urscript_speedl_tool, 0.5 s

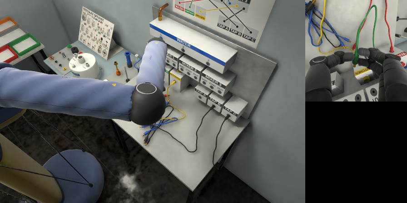R -25 979 859, 4 97 25, -38 -21 90, 7, tips 0 -16 158, 15 13 160, -15 14 160. Base. Camera 1961, -5 80 60, 100 6 0

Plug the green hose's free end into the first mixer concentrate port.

speedl(in_tool([-0.060, 0.073, -0.027, -0.22, 0.12, -0.59]), a=5)
rq_move(255)
set_thumb([0.000, 0.000, 0.000])
set_index([0.000, 0.000, 0.000])
set_middle([0.000, 0.000, 0.000])
set_base([0.000, 0.000, 0.000])
